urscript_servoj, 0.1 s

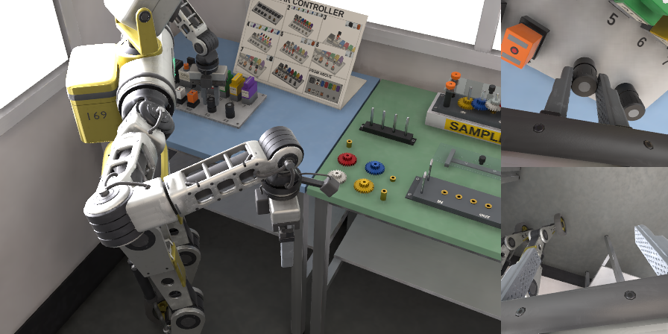R joints 50 104 -34 110 105 -103 12, 290 -475 352, 0 0 -100, 0 -100 0, 110. L joints 35 100 -87 129 59 -46 117, 193 398 49, 0 0 -100, 96 -27 0, 27. Torso joints 484. Base. Camera 178 -1261 1232, 6 74 -67, 99 -11 -4
servoj([0.8783, 1.8195, -0.5885, 1.9166, 1.8282, -1.7988, 0.2065]) # right
rq_move(0) # right
servoj([0.6030, 1.7445, -1.5123, 2.2470, 1.0221, -0.8034, 2.0356]) # left
rq_move(192) # left
set_torso([0.484])
set_base([0.000, 0.000, 0.0000])

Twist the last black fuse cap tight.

servoj([0.6021, 1.7461, -1.5145, 2.2503, 1.0174, -0.8021, 2.0485]) # left
rq_move(255) # left
set_base([0.000, 0.000, 0.0002])
